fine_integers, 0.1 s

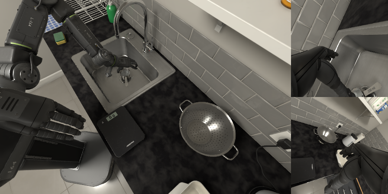R 342 67 1324, 0 0 -100, 100 0 0, 81, tips 13 -10 103, 18 89 104, 3 89 105, -11 90 102, -24 88 86. L 357 503 952, -1 25 -97, -93 -37 -9, 81, tips 13 18 99, 18 -95 102, 3 -97 101, -11 -97 98, -23 -93 82. Camera 544 4 1609, -7 45 -89, 99 14 -1
34165,6698,132439,-22187,-22219,40,8060,1253,-1028,10332,1775,8898,10427,330,8947,10526,-1055,8990,10218,-2368,8784,8577,35698,50264,95184,-24331,16320,2201,8060,1259,1785,9947,1766,-9457,10187,324,-9695,10117,-1057,-9747,9849,-2335,-9305,8210

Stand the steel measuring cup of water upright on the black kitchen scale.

34156,6652,132442,-22193,-22222,12,8060,1253,-1026,10332,1776,8898,10428,330,8947,10526,-1056,8989,10218,-2368,8783,8577,32690,51848,90767,-23414,18900,1447,8060,1264,1788,9945,1801,-9748,9909,328,-9707,10175,-1056,-9763,9843,-2414,-9449,8123
